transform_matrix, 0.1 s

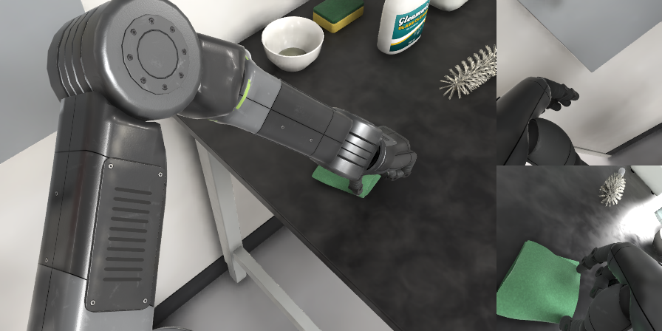R 171 -743 926, 0 -1 -100, 8 -100 1, 36, tips 15 17 124, 21 92 125, 6 43 74, -10 40 66, -21 39 60. L 365 -64 1105, 0 0 -100, -100 0 0, 96, tips 15 12 123, 21 -106 124, 4 -106 125, -13 -107 122, -28 -104 102. Camera -96 -331 1605, 49 -33 -80, -64 -77 -7
right matrix: 0.997 0.082 0.000 0.171 0.082 -0.997 -0.005 -0.743 0.000 0.005 -1.000 0.926; gripper: 0.036; thumb: 0.015 0.017 0.124; index: 0.021 0.092 0.125; middle: 0.006 0.043 0.074; ring: -0.010 0.040 0.066; little: -0.021 0.039 0.060
left matrix: 0.002 -1.000 -0.001 0.365 -1.000 -0.002 0.001 -0.064 -0.001 0.001 -1.000 1.105; gripper: 0.096; thumb: 0.015 0.012 0.123; index: 0.021 -0.106 0.124; middle: 0.004 -0.106 0.125; ring: -0.013 -0.107 0.122; little: -0.028 -0.104 0.102

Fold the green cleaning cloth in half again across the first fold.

right matrix: 0.997 0.082 0.003 0.170 0.082 -0.997 -0.006 -0.746 0.002 0.006 -1.000 0.921; ring: -0.010 0.041 0.066
left matrix: 0.003 -1.000 0.000 0.364 -1.000 -0.003 0.002 -0.064 -0.002 0.000 -1.000 1.105
